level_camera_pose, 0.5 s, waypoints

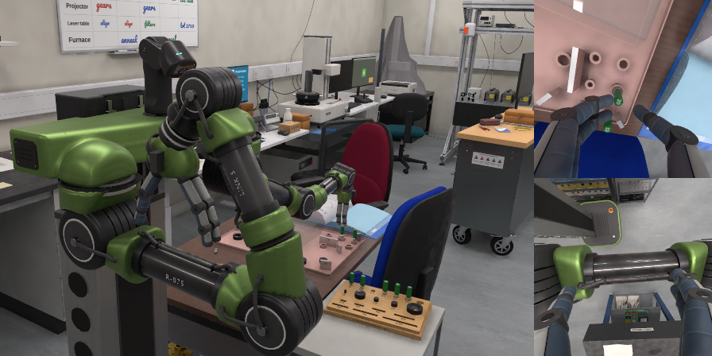R -143 325 773, 0 100 0, 88 0 -48, 126, tips 0 -75 146, 12 74 147, -12 74 147. L 331 752 1904, 4 99 10, 32 -11 94, 26, tips 0 22 146, 12 -21 146, -12 -21 147. Base. Camera 1586, 1 29 96, 100 -3 0
R464581443500600500588500452126t500500500i500500500m500500500 L583688726504599510532489594026t500500500i500500500m500500500 B500500500

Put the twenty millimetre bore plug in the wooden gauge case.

L583696726504599510532489594025t500499500
